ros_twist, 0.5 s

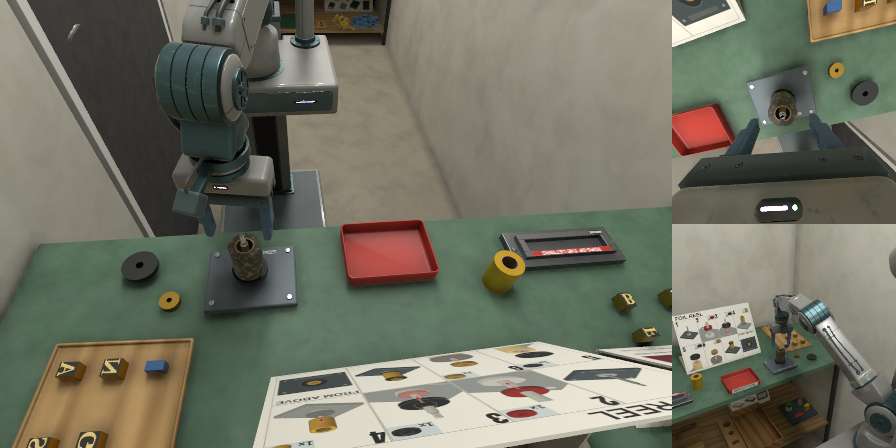R 699 -2 142, 0 0 -100, -18 -98 0, 72. Camera 1046 75 562, -63 12 -77, 13 99 4

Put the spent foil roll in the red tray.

twist: {linear: {x: 0.000, y: 0.003, z: -0.089}, angular: {x: 0.00, y: 0.00, z: 0.00}}
gripper: {position: 0.072}
